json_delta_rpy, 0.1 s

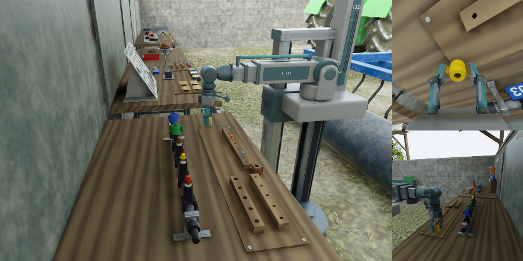R 28 -526 58, -1 0 -100, 89 -45 -1, 49. Camera 1237 -783 568, -90 15 -41, 16 99 -1

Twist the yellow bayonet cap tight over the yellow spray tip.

{"arm": {"position": {"x": 14.7, "y": -5.7, "z": 16.0}, "rotation": {"roll": 0.0, "pitch": 0.0, "yaw": 1.5}, "grip": 0.40}}
